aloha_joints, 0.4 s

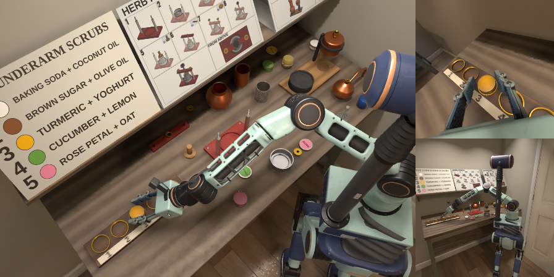R joints -80 59 52 81 -106 34 -103, -227 755 60, -18 74 -64, 97 24 0, 55. Torso joints 254. Base. Camera -572 421 1174, 51 14 -85, 26 -97 0
[-1.398, 1.038, 0.914, 1.413, -1.841, 0.585, -1.802, 0.40, 0.254, 0.000, 0.000, 0.000]

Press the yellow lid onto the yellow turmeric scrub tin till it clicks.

[-1.276, 0.880, 0.995, 1.519, -1.694, 0.629, -1.871, 0.47, 0.255, 0.000, 0.000, 0.000]
